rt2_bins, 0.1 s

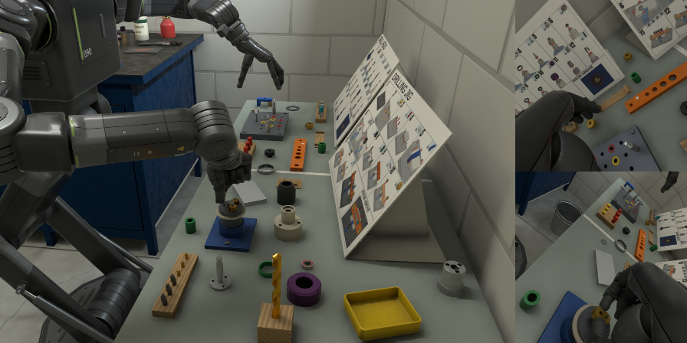R 425 -251 891, 3 4 -100, 1 100 4, 3, tips 18 33 106, 18 58 107, 7 44 64, -10 42 57, -21 41 52. L 429 271 972, 0 0 -100, -100 0 0, 96, tips 15 12 123, 21 -106 124, 4 -106 125, -13 -107 122, -28 -104 102. Base. Camera 589 -980 1334, -12 88 -46, 99 13 -1

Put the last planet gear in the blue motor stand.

0 128 128 127 128 130 128 255 128 128 128 128 128 128 128 128 128 128 128 128 128 128 128 128 128 128 128 128 128 0 128 128 128 128 128 128 128 128 128 128 128 128 128 128 128 128 128 128
